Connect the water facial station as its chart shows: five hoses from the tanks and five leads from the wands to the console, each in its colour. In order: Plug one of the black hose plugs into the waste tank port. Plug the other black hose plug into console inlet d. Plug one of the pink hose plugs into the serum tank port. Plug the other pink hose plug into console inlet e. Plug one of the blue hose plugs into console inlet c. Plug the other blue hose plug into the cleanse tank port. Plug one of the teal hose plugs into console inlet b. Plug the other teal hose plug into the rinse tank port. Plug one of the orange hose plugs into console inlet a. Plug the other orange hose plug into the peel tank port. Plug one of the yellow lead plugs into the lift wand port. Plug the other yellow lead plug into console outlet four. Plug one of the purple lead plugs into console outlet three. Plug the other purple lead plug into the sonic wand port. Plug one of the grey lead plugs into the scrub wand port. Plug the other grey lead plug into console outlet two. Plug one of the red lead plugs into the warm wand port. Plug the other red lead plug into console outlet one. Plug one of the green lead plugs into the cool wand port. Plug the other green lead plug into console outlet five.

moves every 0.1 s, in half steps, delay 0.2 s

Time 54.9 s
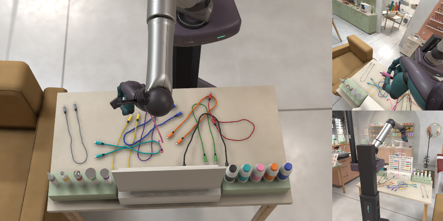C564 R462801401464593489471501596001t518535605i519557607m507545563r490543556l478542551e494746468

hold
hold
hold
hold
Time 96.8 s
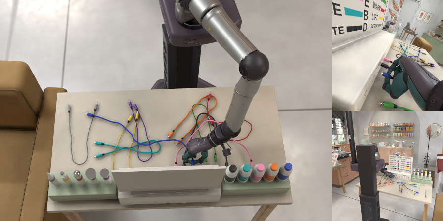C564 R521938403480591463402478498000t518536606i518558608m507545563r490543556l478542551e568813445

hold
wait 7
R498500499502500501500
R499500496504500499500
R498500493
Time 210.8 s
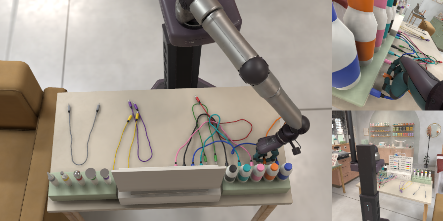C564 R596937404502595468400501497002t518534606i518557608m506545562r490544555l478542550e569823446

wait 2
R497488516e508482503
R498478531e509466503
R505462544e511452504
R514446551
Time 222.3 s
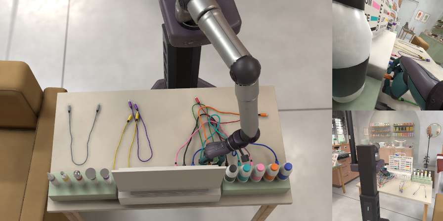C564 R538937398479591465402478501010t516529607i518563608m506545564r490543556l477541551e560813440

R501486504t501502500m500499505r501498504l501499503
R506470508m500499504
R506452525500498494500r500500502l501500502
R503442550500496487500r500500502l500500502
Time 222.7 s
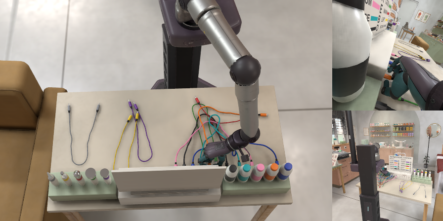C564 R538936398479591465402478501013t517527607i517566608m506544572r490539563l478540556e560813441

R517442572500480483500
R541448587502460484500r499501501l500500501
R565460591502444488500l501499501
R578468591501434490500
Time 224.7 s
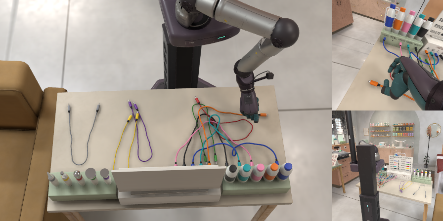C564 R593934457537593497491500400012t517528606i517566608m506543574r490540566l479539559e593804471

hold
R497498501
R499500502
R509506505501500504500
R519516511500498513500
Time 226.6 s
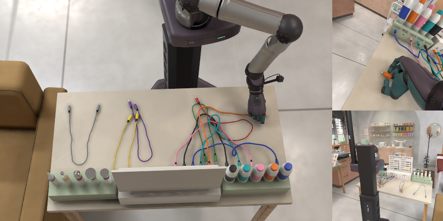C564 R601946462523597499494500400012t517528606i517566608m506543574r490540566l479539559e600810480

Ri501494500
Rt500501500i501494500
R497500501t500499499i500498498
R497502501t501508495i501492494m500500498r500500498l500500498
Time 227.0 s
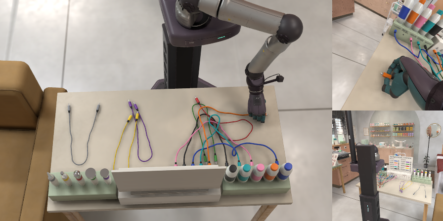C564 R601946462523597499494500400004t517532607i519558609m506543574r490540566l479539559e600810480

Rt502516491i503486490m500500497r500500497
Rt503519489i504483489m500500497l501500497
R497502501m500500497r500500497
Rt502519490i504481489m500500497r500500497l501501497
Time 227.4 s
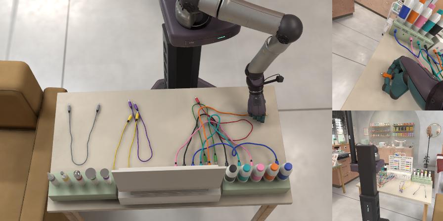C564 R601946462523597499494500400001t518534605i519556607m507543572r490540564l479539558e600811480

R497502501m500500497
Rm500500497r500500497l500500498
Rt502519489i504481488m500500497l500500498
Rm500500497r500501497l500500498
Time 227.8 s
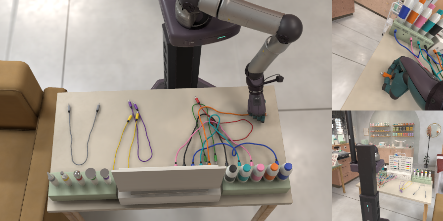C564 R601946462523597499494500400000t518535605i519556607m507544568r490540561l479540554e600811480

hold
R497502501m500501498l500501499
hold
Rm500501498r500501499l500501499
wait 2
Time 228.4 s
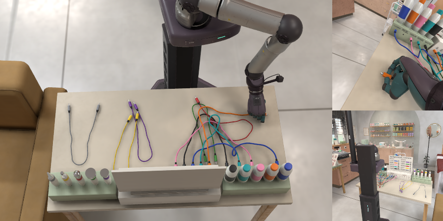C564 R601946462523597499494500400001t518535605i519556607m507545563r490541557l478541551e600811480

R498484499r500501499l500501499
R498464495
R497436480500506500500
R496416464500514500500
R497402448499532497500
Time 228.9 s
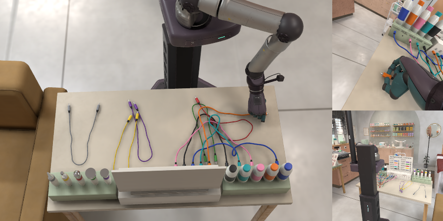C564 R601943461523597499494500400001t518535606i519556608m507545562r490542556l478542550e599809480

R497400442499550496500
R496402439498562493500
R498410440498566493500
R497424437496568494500
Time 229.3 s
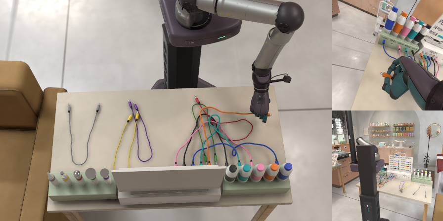C564 R600927452524597494474500403001t518535606i519556608m507545562r490542556l478542550e596792478

R497440435496568494500
R494462434496568494500
R494482434496568494500
R491506431495568496500
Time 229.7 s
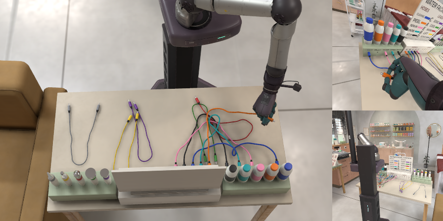C564 R600914440523596482438500421001t518535606i519556608m507545562r490542556l478542550e590780477

R489526430495568496500
R485550429495566496500
R486566427494566498500
R484576426494564498500
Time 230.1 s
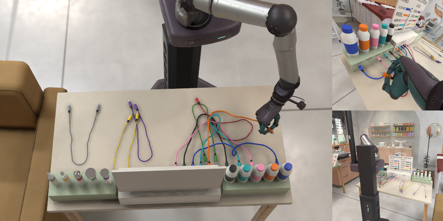C564 R599916427516594471412500452001t518535606i519556608m507545562r490542556l478542550e586784469

R484578426494560498500
R485572433494546498500
R489564441496532499500
R495550456498518499500e493580491
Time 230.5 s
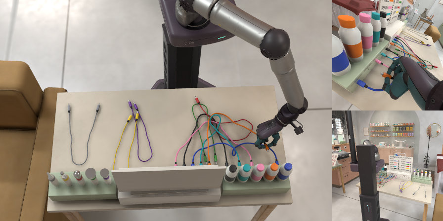C564 R596929414505593464401500488001t518535606i519556608m507545562r490542556l478542550e584802459

R497540467
R498524480
hold
hold
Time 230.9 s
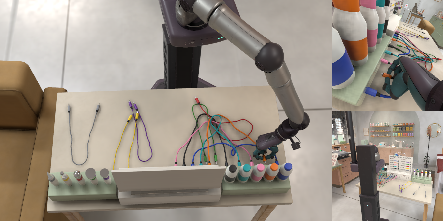C564 R595938406500593463400500499001t517535606i519556608m507545562r490542556l478542550e582817456

hold
hold
hold
hold
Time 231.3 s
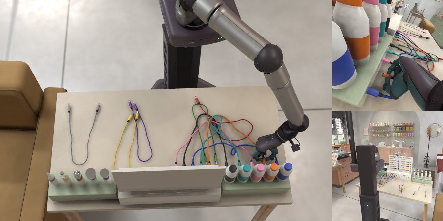C564 R595938406501593463400500498001t517535606i519556608m507545562r490542556l478542550e582819456

hold
hold
hold
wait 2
R498496495503504499500
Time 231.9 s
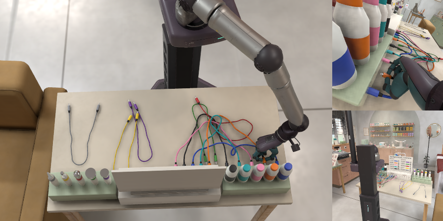C564 R595938405501593463400500498001t517535606i519556608m507545562r490542556l478542550e582819456

R497494490507506498500
R496496488507506498500
R498496489504504499500
R499498491
R499498491
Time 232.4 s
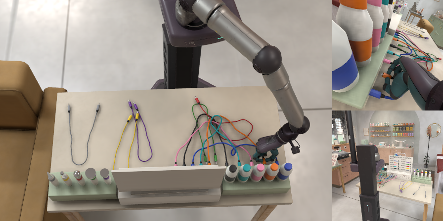C564 R595938404500594465400501501001t517535606i519556608m507545562r490542556l478542550e580820455

R498496493
R498494493
hold
hold
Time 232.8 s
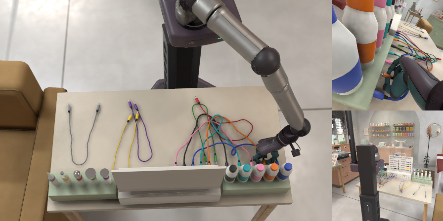C564 R595938403500594466400501502001t517535606i519556608m507545562r490542556l478542550e580821454

hold
R498496493
R500494489
R501494485
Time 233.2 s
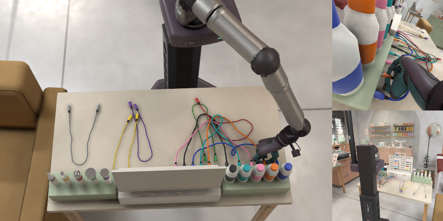C564 R595938402500594466400501502001t517535606i519557608m507545562r490542556l478542550e579821454

R502494484
R502494482
R501492479t505519488i504481486r499501500
R501492479
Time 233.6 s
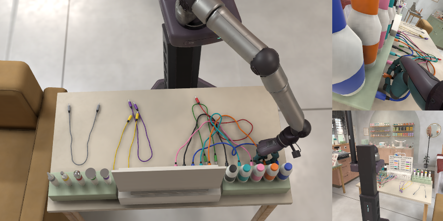C564 R595938401500594466400500502001t516535606i518557608m507545562r490542556l478542550e579822454

R502494482
R502494482
hold
R500494487
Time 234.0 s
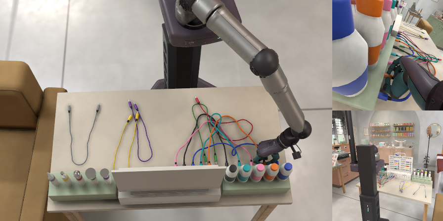C564 R596938400500594466400500502001t516535605i519557608m507545562r489543556l478542550e579823454

R500494494
R498496499
R499496504
R499496504
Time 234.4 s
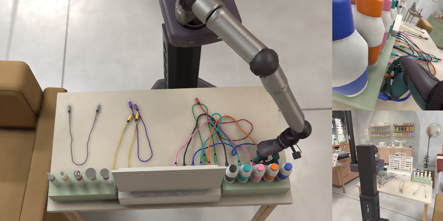C564 R596937400500594466400501502001t516535606i519557608m507545562r489543556l478542550e579823454

hold
R497496501
hold
hold
Rt501510495i502489494
